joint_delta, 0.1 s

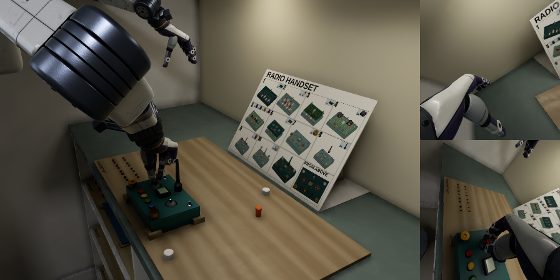R joints 35 73 -84 123 28 -24 31, 354 -220 79, 1 5 -100, 70 71 4, 4, tips 15 36 124, 24 55 125, 5 55 125, -10 43 56, -22 42 51. L joints 94 37 -107 90 -122 56 -114, 664 167 269, 0 0 -100, -100 1 0, 96, tips 15 12 123, 21 -106 124, 4 -106 125, -13 -106 122, -28 -104 102. Torso joints 887. Base. Camera 21 -934 509, 53 75 -39, 82 -58 0

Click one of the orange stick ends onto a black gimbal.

R494491500487494505501496t502519493i498490496m500491496r500499500l500500500 L499498500496502499498500t500500500i500500500 B500500500
